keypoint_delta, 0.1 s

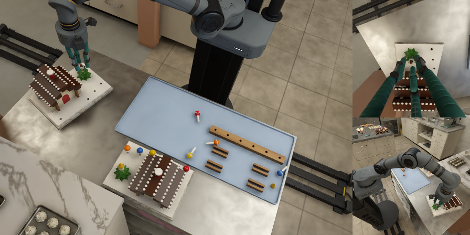R -300 910 784, -1 100 0, 100 1 2, 31. Base. Camera 1008, 7 85 52, 100 -8 0

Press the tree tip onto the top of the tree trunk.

R502474498495500500504500500 B500500500
